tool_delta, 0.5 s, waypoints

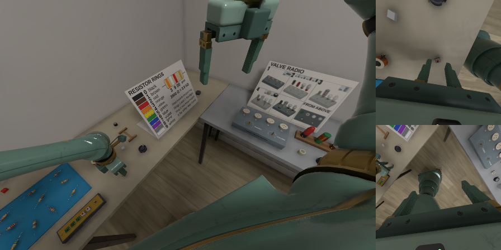R 91 145 280, 0 100 0, 91 0 41, 110. L -297 554 203, 0 100 -1, 81 0 -59, 34. Base. Camera 607, 0 77 64, 100 0 0

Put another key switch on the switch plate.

R499500500 L497498526500500444500 B500500500
